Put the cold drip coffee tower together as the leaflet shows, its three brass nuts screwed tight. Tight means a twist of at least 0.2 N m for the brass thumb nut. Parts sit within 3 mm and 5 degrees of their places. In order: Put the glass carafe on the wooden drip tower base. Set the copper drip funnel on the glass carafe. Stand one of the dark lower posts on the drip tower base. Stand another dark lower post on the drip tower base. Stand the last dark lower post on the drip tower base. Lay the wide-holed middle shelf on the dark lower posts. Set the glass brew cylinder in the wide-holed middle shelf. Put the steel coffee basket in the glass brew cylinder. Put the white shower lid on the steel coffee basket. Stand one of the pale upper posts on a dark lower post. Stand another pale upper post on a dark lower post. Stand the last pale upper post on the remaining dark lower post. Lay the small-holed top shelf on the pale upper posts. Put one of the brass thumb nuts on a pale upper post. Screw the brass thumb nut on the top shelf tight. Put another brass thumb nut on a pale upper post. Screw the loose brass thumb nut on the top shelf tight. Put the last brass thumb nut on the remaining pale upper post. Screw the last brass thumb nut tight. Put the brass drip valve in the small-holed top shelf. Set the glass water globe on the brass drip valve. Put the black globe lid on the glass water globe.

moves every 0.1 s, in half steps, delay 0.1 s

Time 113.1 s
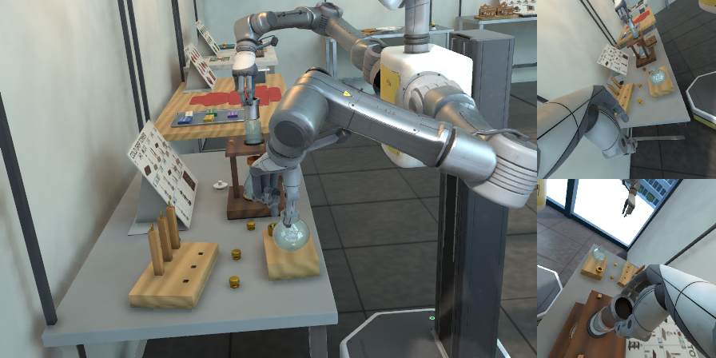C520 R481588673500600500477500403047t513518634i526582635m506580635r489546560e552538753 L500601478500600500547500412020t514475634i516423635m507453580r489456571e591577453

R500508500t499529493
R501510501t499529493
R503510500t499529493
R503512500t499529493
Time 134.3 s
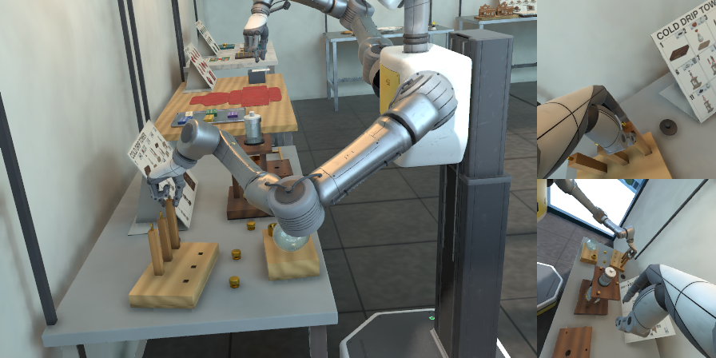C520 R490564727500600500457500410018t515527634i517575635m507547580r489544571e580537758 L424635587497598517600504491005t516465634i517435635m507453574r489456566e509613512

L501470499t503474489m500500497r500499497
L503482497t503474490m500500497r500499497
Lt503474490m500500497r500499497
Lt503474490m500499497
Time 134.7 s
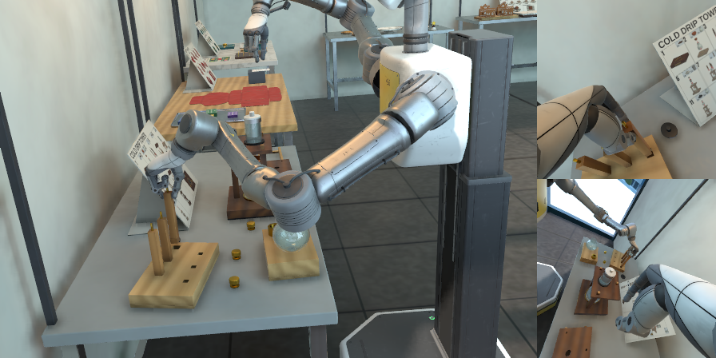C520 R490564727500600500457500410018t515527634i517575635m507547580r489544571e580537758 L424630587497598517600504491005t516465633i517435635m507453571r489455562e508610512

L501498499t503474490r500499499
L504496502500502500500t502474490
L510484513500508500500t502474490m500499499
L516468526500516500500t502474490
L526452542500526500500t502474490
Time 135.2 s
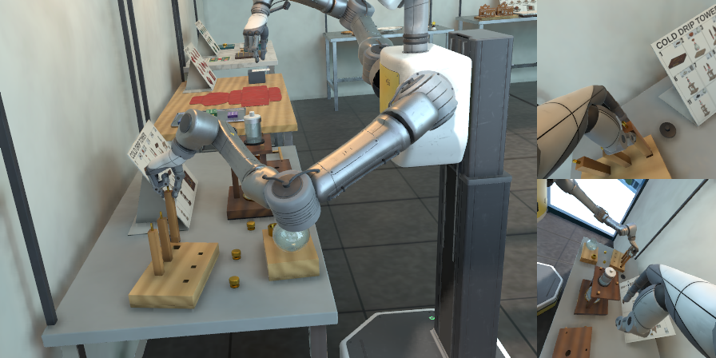C520 R490564727500600500457500410018t515527634i517575635m507547580r489544571e580537758 L425629588498598517599504489005t516465633i517435635m507452568r489454560e507609512

L534440556500532500500t502474490
L539432570501536499500t502474490
L543424580501542499500t502474490e469450529
L546420583503544500500t502474490
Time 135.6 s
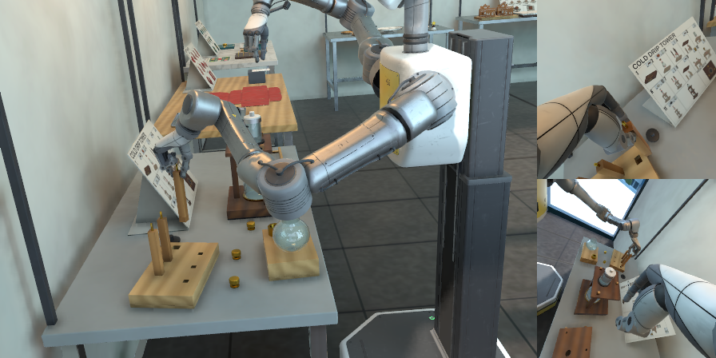C520 R490564727500600500457500410018t515527634i517575635m507547580r489544571e580537758 L431618600502598517594504467006t516465633i517435635m507451568r489454560e503603515

L547420585500546500500t502474490
L547420588500546500500t502474490
L544422590501548499500t502474490
L544424593501552499500t502474490
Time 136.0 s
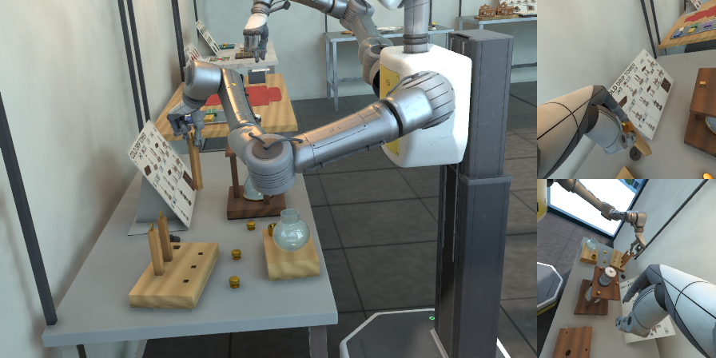C520 R490564727500600500457500410018t515527634i517575635m507547580r489544571e580537758 L441601619507599515578504438006t516465633i517435635m507451568r489454560e496591525

L544426593501554499500t502474490
L543428597503558500500t502474490
L540432600503562500500t502474490
L540440603501562499500t502474490
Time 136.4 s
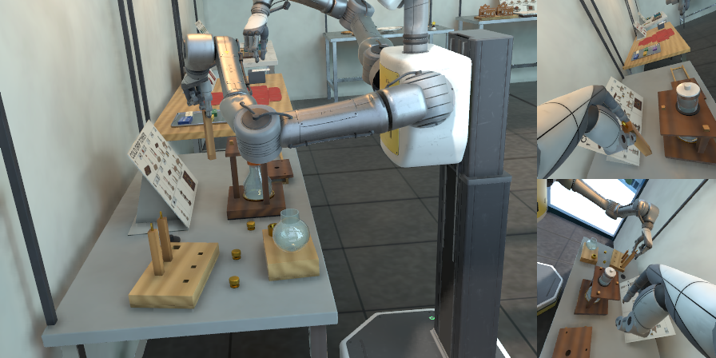C520 R490564727500600500457500410018t515527634i517575635m507547580r489544571e580537758 L450586640513598511547504412006t516465633i517435635m507451567r489454560e491578542

L537448603501556499500t502474490
L534464597501536501500t502474490
L532482583501514501500t502474490
L525504562t502474490
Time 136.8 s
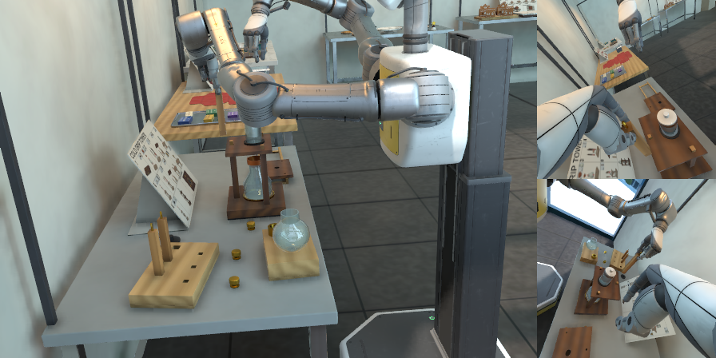C520 R490564727500600500457500410018t515527634i517575635m507547580r489544571e580537758 L458575662518598505509504400006t516465633i517435635m507451568r489454560e491565567

L517522542t502474490
L511532520t502474490
L505534506501500501500t502474490
L504522499t502474490
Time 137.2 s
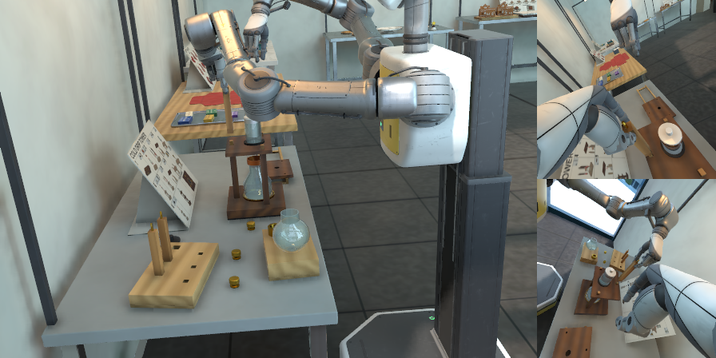C520 R490564727500600500457500410018t515527634i517575635m507547580r489544571e580537758 L462579672518598505508504400006t516465633i517435635m507451568r489454560e493566575

Lt502474490
L503498497t502474490
Lt502474490
Lt502474490
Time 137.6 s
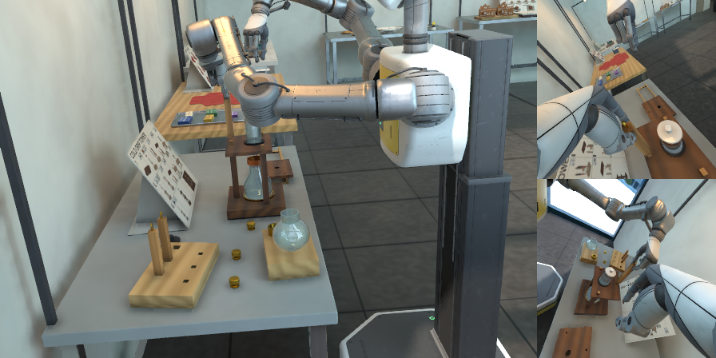C520 R490564727500600500457500410018t515527634i517575635m507547580r489544571e580537758 L462582673517598506508504400006t516465633i517435635m507451567r489454560e493568574

L503502497500494500500t502474490
L503508497500490500500t502474490
L504510496500492500500t502474490
L504510496t503474490
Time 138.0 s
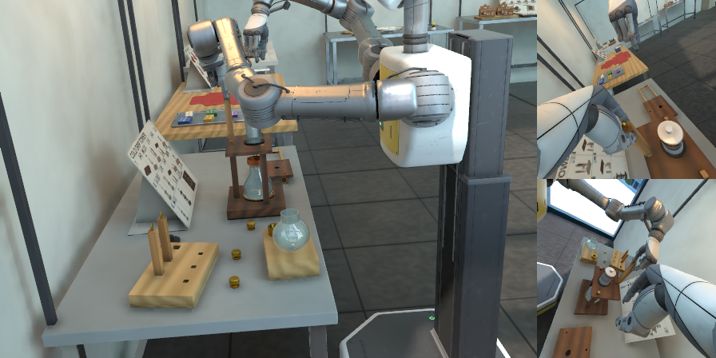C520 R490564727500600500457500410018t515527634i517575635m507547580r489544571e580537758 L462583673517598506512504401006t516465633i517435635m507451567r489454560e493569573

L502512496t503474490
L500512497t503474490
L501506499t503474490
Lt503474490
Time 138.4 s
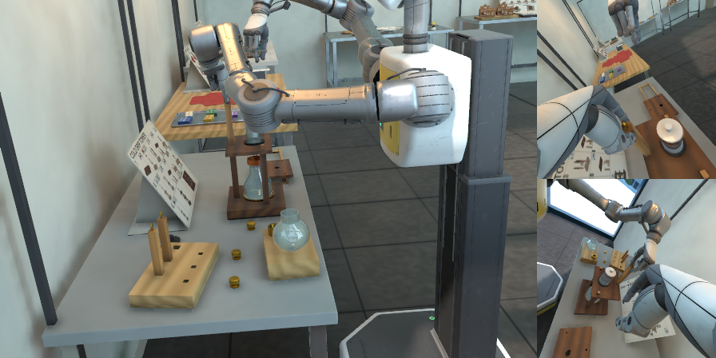C520 R490564727500600500457500410018t515527634i517575635m507547580r489544571e580537758 L462586673517598506513504401006t516465633i517435635m507451567r489454560e492572572

Lt503474490
Lt503474490
L503500497t503474490
L504508496501496501500t503474490
L504514496501494501500t503474490
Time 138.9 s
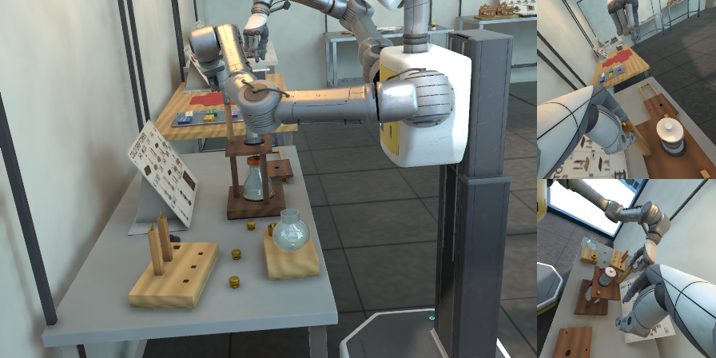C520 R490564727500600500457500410018t515527634i517575635m507547580r489544571e580537758 L462587673517598506513504401006t516465633i517435635m507451567r489454560e493572572

Lt503474490
L504502499t503474490
Lt503474490
Lt503474490
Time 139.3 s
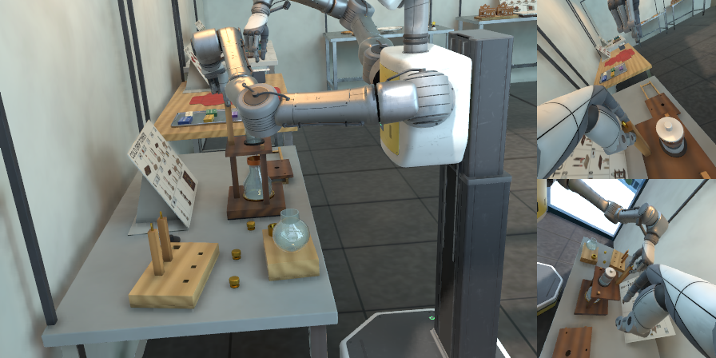C520 R490564727500600500457500410018t515527634i517575635m507547580r489544571e580537758 L462588673516598507516505401005t516465633i517435635m507451567r489454560e492574571

Lt502480493i503519492
L503500497t501493498i501507498
L503496497t500501500i500499500
hold
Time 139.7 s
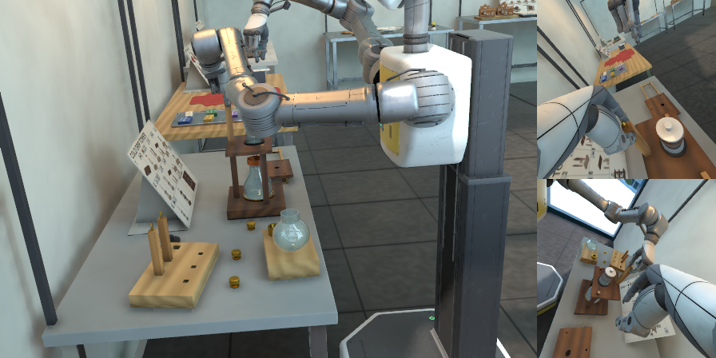C520 R490564727500600500457500410018t515527634i517575635m507547580r489544571e580537758 L462588672516598507515505401007t516466634i517434635m507451567r489454560e492574571

hold
Lt500501500i500499500
L503494497t500502500i500498500
L503474497t499507500i500493500m500501503r500501503
L502454496t499508500i500492500m500501505r500501506
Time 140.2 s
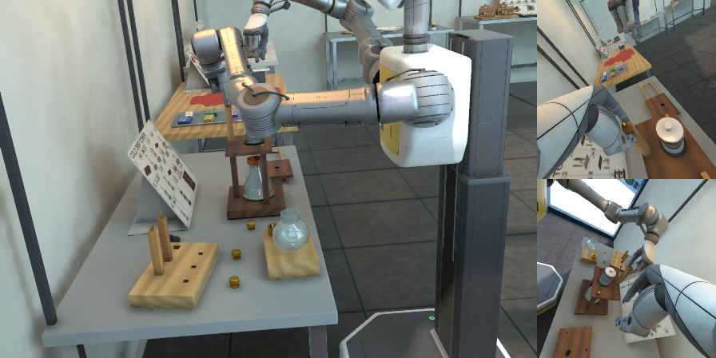C520 R490564727500600500457500410018t515527634i517575635m507547580r489544571e580537758 L462588673516598507515505401010t516468634i517432635m507451567r489454560e492574571

L499440493t499506500i499493500m500502508r500501506
L495436486m499501508r500501506
L487450471500498500500m499500506r500501505
L477468456500496500500m500500502r500501504
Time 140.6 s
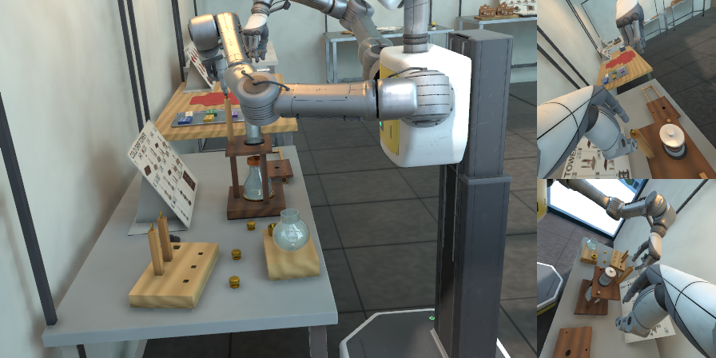C520 R490564727500600500457500410018t515527634i517575635m507547580r489544571e580537758 L461577671516598507515505401020t514475634i516424635m507453576r489455567e492566572

L466490435500488500500m500500502e491494456
L457506417500480500500m500500502
L450520401500470500500
L449530391500464500500
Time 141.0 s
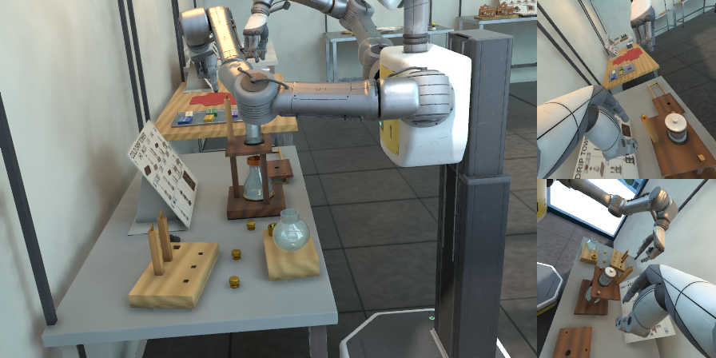C520 R490564727500600500457500410018t515527634i517575635m507547580r489544571e580537758 L454574659516598509524505403021t514476634i516423635m507453579r489456571e491565562

L452538388500458500500
L455542386500452500500
L462544384499448499500
L466546383499444499500
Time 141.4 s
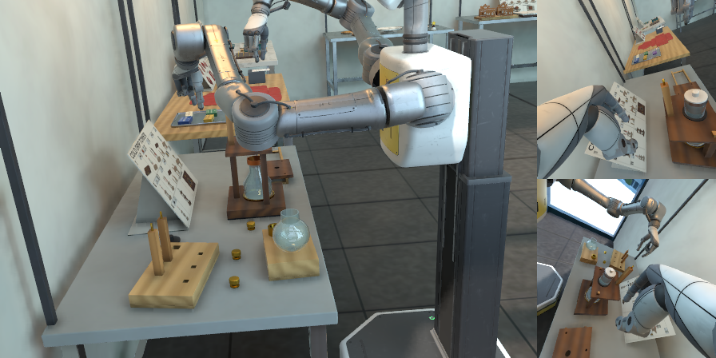C520 R490564727500600500457500410018t515527634i517575635m507547580r489544571e580537758 L442582635512598514553505415021t514476634i516423635m507453579r489456571e491575540

L469548383497444500500
L471550385497446500500
L471552385500450500500
L471556387500454500500
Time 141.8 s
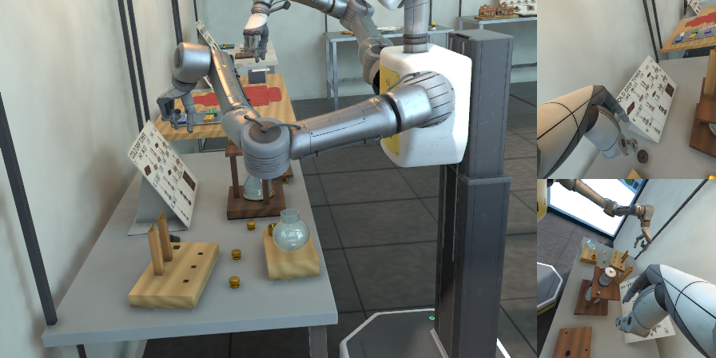C520 R490564727500600500457500410018t515527634i517575635m507547580r489544571e580537758 L435592610506598517583504444021t514476634i516423635m507453579r489456571e496584521

L469560389499458499500
L468562390497462500500
L469566397497466500500
L473568407500470500500
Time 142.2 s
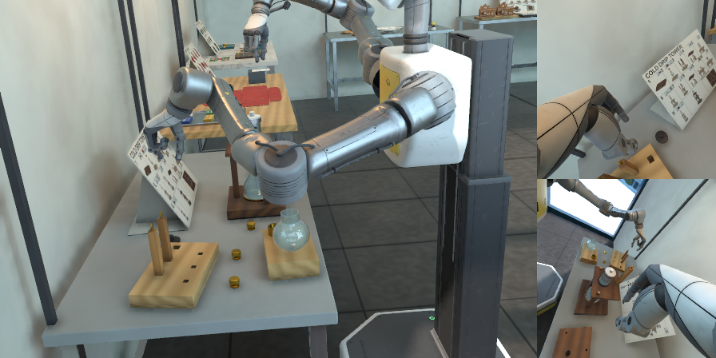C520 R490564727500600500457500410018t515527634i517575635m507547580r489544571e580537758 L427605586501598518596504473021t514476634i516423635m507453579r489456571e504593507

L479568429500478500500e526532472
L486564450499484501500
L494556473
L499544490
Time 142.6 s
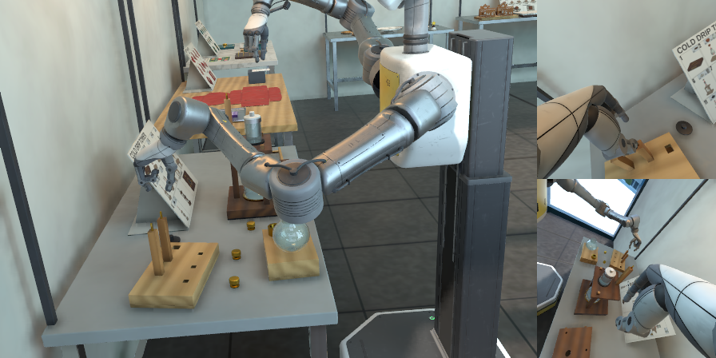C520 R490564727500600500457500410018t515527634i517575635m507547580r489544571e580537758 L422620571498598518600504491021t514476634i516423635m507453579r489456571e510600500

L503526497
hold
hold
L501498499
